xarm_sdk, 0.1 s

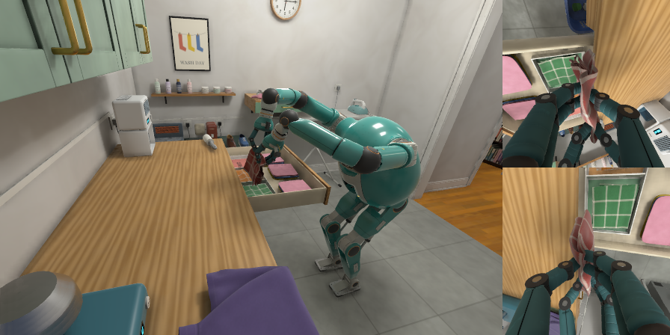R 657 2 1050, 22 9 -97, -97 -10 -23, 0, tips 0 -15 145, 12 1 147, -12 2 146. L 659 68 1020, 29 -40 -87, 95 -3 32, 0, tips 0 10 147, 12 -8 148, -12 -7 148. Base. Camera 947 925 1433, -24 -86 -44, -97 26 3
right.set_servo_cartesian([656.6, 1.9, 1049.7, -166.5, 3.7, -83.0])
right.set_gripper_position(0)
right.move_thumb(0.0, -15.4, 145.1)
right.move_index(11.5, 0.7, 146.6)
right.move_middle(-11.5, 2.1, 146.2)
left.set_servo_cartesian([659.1, 67.6, 1019.9, 159.7, 21.6, 80.7])
left.set_gripper_position(2)
left.move_thumb(0.0, 9.9, 146.9)
left.move_index(11.5, -7.8, 147.7)
left.move_middle(-11.5, -7.3, 147.5)
base.move(0.0, 0.0, 0.0)

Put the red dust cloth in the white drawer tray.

right.set_servo_cartesian([656.6, 1.0, 1046.7, -166.4, 4.2, -83.0])
right.move_thumb(0.0, 3.7, 136.4)
right.move_index(11.5, -13.4, 139.3)
right.move_middle(-11.5, -10.6, 139.6)
left.set_servo_cartesian([659.1, 69.1, 1021.6, 160.5, 18.6, 80.9])
left.set_gripper_position(0)
left.move_thumb(0.0, -13.4, 134.2)
left.move_index(11.5, 11.0, 138.8)
left.move_middle(-11.5, 10.7, 139.1)
base.move(0.0, -0.2, 0.0)
